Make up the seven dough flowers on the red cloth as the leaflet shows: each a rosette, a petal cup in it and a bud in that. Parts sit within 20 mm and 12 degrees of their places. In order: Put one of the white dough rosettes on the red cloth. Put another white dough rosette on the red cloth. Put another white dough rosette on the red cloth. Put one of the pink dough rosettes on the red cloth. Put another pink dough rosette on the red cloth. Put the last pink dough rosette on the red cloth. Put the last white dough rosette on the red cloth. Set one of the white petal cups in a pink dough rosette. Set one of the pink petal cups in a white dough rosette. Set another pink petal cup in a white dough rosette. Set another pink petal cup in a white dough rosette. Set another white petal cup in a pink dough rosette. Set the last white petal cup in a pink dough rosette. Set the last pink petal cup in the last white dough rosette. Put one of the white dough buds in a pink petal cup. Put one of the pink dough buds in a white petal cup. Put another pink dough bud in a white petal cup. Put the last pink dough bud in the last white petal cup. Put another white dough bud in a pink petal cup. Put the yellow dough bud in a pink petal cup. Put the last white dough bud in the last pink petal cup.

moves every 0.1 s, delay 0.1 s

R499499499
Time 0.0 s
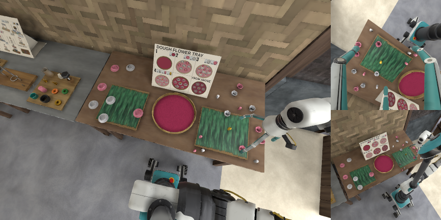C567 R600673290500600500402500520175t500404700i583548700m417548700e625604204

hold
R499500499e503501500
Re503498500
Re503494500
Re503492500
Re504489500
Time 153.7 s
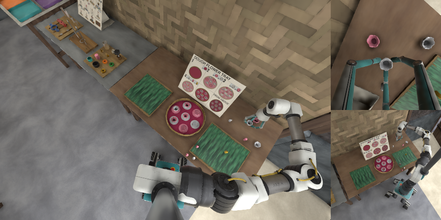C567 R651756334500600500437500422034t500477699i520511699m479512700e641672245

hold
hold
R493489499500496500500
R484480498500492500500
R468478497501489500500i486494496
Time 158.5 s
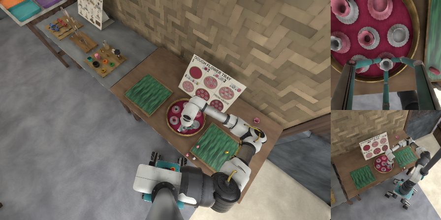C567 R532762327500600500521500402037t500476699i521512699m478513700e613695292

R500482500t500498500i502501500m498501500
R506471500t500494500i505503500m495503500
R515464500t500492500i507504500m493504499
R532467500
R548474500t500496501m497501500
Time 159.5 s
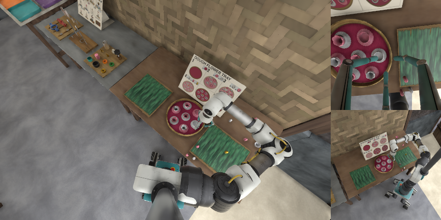C567 R562747327500600500521500402056t500466700i529517699m470517700e630682275

R565498488
R564498484
R564498481
R563499478
R563498477
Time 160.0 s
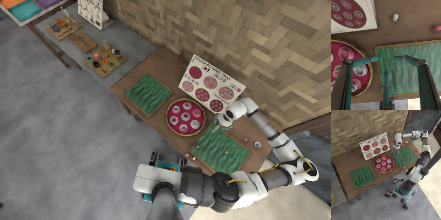C567 R590747322500600500521500402056t500466700i529517699m470517700e640673252

R562498476
R562498477
R562499476
R563498476
R563498476
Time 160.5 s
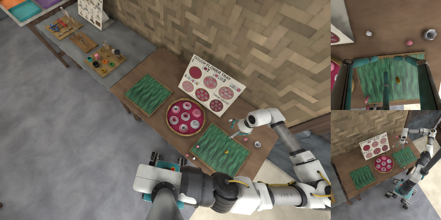C567 R617747312500600500521500402056t500466700i529517699m470517700e643661230

R563498476
R562498476
R562498476
R560500477
R556502479
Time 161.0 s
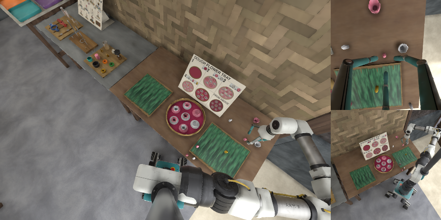C567 R645747302500600500521500402056t500466700i529517699m470517700e642651217

R545508483
R532513487
R517516492
R507514497
R501510499
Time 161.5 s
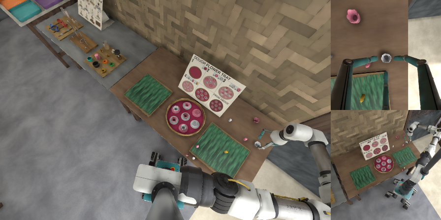C567 R661752297500600500521500402056t500466700i529517699m470517700e641649214

hold
hold
hold
hold
R498506499t500503499i498498500m503498499
R498514498500500501500t500507498i492495498m509495498
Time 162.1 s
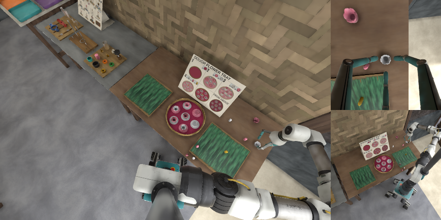C567 R661754297501600500521500402056t500466700i529517699m470517700e641650214

R497521498t500502500i498499500m502499500
R498522499t500499501i501501501m499501501
R498519499
R498515499
R499508499
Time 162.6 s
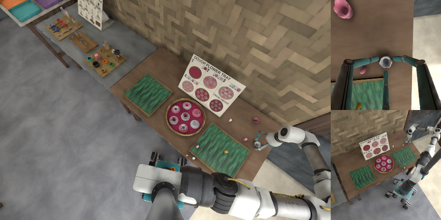C567 R660763296500600500521500402051t500468700i528516700m473516700e642652216

hold
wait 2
Rt500503500i497498500m503498500
Rt500506500i495497500m505497500
hold
Rt500506500i495497500m505497500
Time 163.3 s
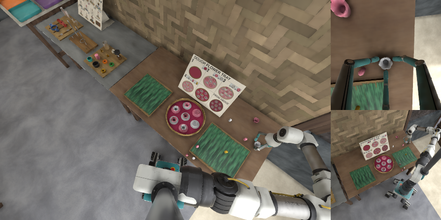C567 R660764296500600500521500402045t500471700i525515700m475515700e642653217

Rt500506500i495497500m504497500
Rt500506500i495497500m504497500
R499497499t500503499i497498499m503498499
R499489499t500506498i492495497m509495497
R499479500t500510496i486492495m514492495
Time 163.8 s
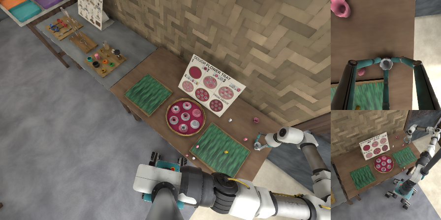C567 R661764296500600500521500402036t500476700i521512700m479512700e642653217

R498470500t500511496i485492495m515491495
R498467500e499495492
R498475499e499498494
Rt500510498
hold
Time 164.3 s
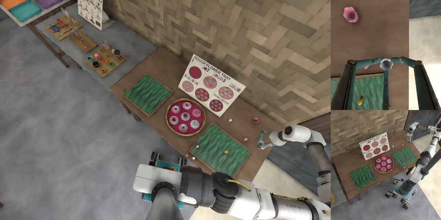C567 R661754296500600500521500402034t500478699i520512699m479512699e641650214

hold
hold
R493489503500502500500
R485481508500505500500
R471479517500507500500
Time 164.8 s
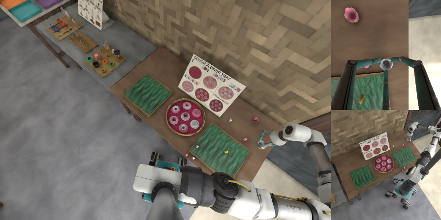C567 R659752297500600500520500402034t500478699i520512699m479512699e641650214

R458485523500508500500
R449492529500508500500
R445496532500508500500
R444497533500508500500
R444498532500508500500
